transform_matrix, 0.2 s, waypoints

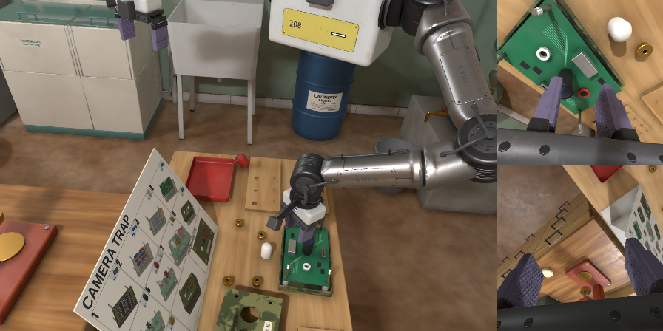R 409 -299 472, 0 0 -100, 0 100 0, 94. L 420 165 117, 0 0 -100, -40 -92 0, 40. Base. Camera 1013 372 803, -67 -40 -63, -55 84 4
right matrix: -1.000 -0.001 0.000 0.409 -0.001 1.000 -0.001 -0.299 0.000 -0.001 -1.000 0.472; gripper: 0.094
left matrix: 0.916 -0.401 0.001 0.420 -0.401 -0.916 -0.003 0.165 0.002 0.003 -1.000 0.117; gripper: 0.040
base: 0.000 0.000 0.000

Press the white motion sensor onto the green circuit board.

right matrix: -1.000 -0.001 0.000 0.409 -0.001 1.000 -0.001 -0.300 0.000 -0.001 -1.000 0.472
left matrix: 0.933 -0.361 0.001 0.444 -0.361 -0.933 -0.003 0.121 0.002 0.003 -1.000 0.112
